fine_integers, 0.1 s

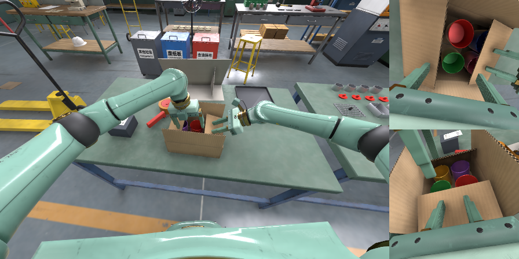R 520 -119 889, 16 81 -56, 98 -19 0, 40. L 509 -4 923, -5 -21 -98, -19 -96 22, 101. Base. Head -3 52. Camera 144 -4 1358, 62 -3 -79, -6 -100 0
52003,-11915,88858,-18166,-14928,-9609,4038,50918,-404,92286,29120,-2805,-382,10059,0,0,0,-554,9067

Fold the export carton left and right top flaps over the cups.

51942,-12064,87658,-18243,-14969,-9541,4032,50551,-1960,89353,30307,-2909,-145,9993,-10,-22,-6,-567,9069
